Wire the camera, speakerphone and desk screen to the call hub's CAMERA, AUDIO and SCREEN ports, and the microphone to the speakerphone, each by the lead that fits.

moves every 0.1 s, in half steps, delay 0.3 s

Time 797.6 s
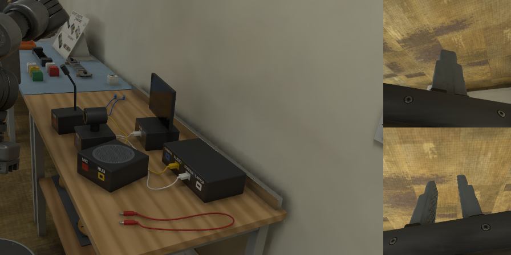C522 R393629404512598487576500566028e333545387 L422608387498595469600500493000e420532471

B500500547
L504502501 B500500555
R502502500 B500500562
B500500567
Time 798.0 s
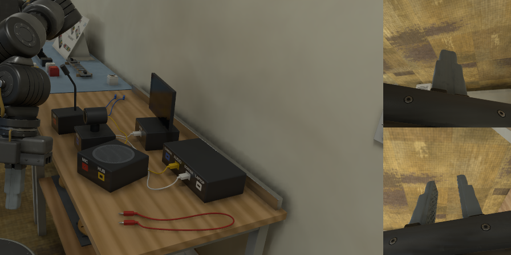C522 R405628412513598488569500573028e346545388 L435608397501595469600500503000e425532479

R501498504 L499498504 B500500572
B500500577
B500500579
B500500581
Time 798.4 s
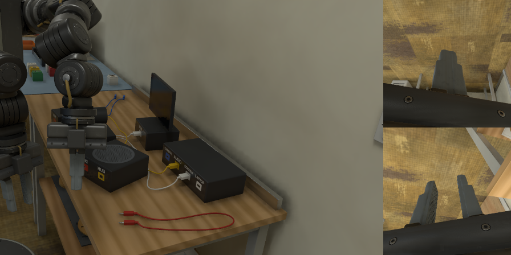C522 R426629429515598491554500584028e370545394 L459608420507595470598500522000e433532498

L500498502 B500500582
B500500583
B500500581
B500500580
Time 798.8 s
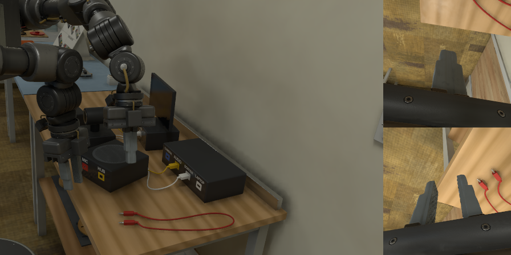C522 R447629455516599494532500595028e401545408 L481608454514595472590500544000e437532523

B500500576
B500500571
L498500498 B500500566
B500500560
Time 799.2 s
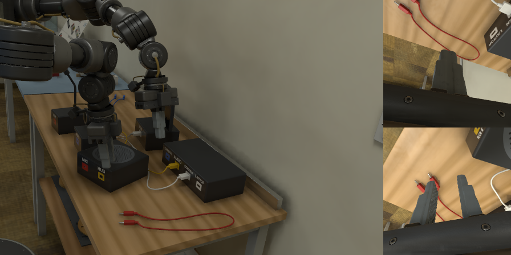C522 R461629486517598498509500600028e428545429 L494608493520595476576500565000e435532550

B500500553
B500500546
R500500498 L500498498 B500500537
B500500528
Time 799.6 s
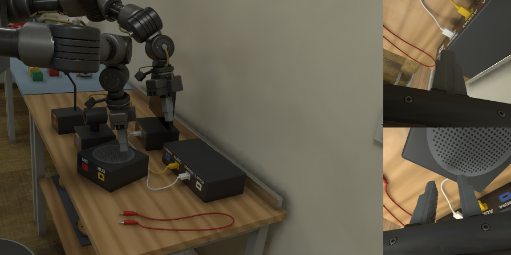C522 R467628512517598502490500599028e445545451 L497608525524595481563500578000e429532571

R499500496 L499500496 B500500519
B500500510
L499500496
R500500498
